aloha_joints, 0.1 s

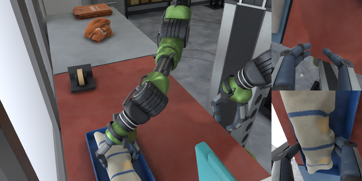R joints -33 35 52 -44 -59 -115, 677 69 63, 16 -5 -99, -94 30 -17, 55, tips 0 -39 144, 12 32 147, -12 34 147. L joints 14 -20 134 44 -110 89, 352 210 132, 18 0 -98, 0 -100 0, 30, tips 0 24 146, 12 -23 147, -12 -23 147. Torso joints 649. Base. Camera 889 464 635, -49 -66 -57, -79 62 -4
[0.249, -0.343, 2.343, 0.767, -1.912, 1.561, 0.24, 0.000, 0.024, 0.146, 0.012, -0.023, 0.147, -0.012, -0.023, 0.147, -0.579, 0.618, 0.903, -0.766, -1.031, -2.010, 0.43, 0.000, -0.039, 0.144, 0.012, 0.032, 0.147, -0.012, 0.034, 0.147, 0.649, 0.000, 0.000, 0.000]

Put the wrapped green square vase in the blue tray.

[0.250, -0.343, 2.343, 0.767, -1.912, 1.561, 0.24, 0.000, 0.024, 0.146, 0.012, -0.023, 0.147, -0.012, -0.023, 0.147, -0.580, 0.628, 0.840, -0.791, -0.992, -1.963, 0.32, 0.000, -0.012, 0.138, 0.012, 0.008, 0.140, -0.012, 0.011, 0.141, 0.649, 0.000, 0.000, 0.000]
